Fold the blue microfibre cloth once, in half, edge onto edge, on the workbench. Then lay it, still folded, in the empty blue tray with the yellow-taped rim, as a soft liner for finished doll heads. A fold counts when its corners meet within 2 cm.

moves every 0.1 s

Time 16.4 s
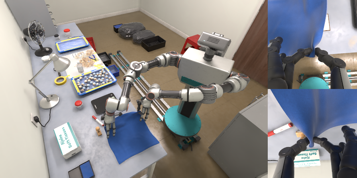C546 R446746392474596486548500412002t500487644i523577645m500508644r477578645e499684478 L507746425455588483465500594003t500513644i523422645m500492644r477423645e607673404

R510500484499500502500e508497490 L511499481501499497500
R520499469497499504500 L522498462502499494500
R524499463496499505500t500510496m500487494 L526498454502499494500t500489495m500513494
R523500465496499505500t500509496m500488495 L525499457501499494500
R520500468495499504500 L522500462500499495500t500490496m500511495
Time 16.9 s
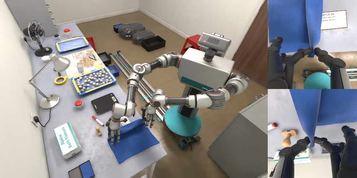C546 R455745378468593481549499413002t500487644i523577645m500508644r477578645e505684469 L517745407462591484463501593003t500513644i523422645m500492644r477423646e615673392

R519501469495499504500 L520501465499499496500
R519506468494499506500 L519506466499499496500
R520513469493498506500e510508486 L519511467498498496500
R518518472493498506500t500512495i500501500m500485493e509510490 L517517471497498497500
R514519476493498506500t500514494m500481491e508513491 L514519476497499498500
